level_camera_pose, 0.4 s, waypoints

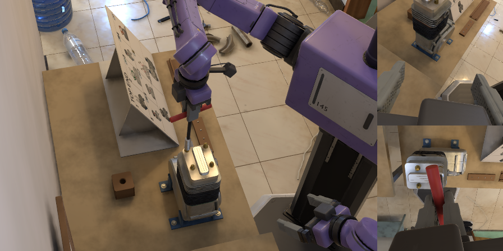R 56 1135 881, 0 100 1, -46 -1 89, 13. L 313 1227 664, -53 59 61, 75 0 66, 94. Base. Camera 1592, 4 80 60, 100 -5 0
R514784470500600501454499589013 L578807416447559561575500566094 B500500500

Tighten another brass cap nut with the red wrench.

R514785470500600500454500589011
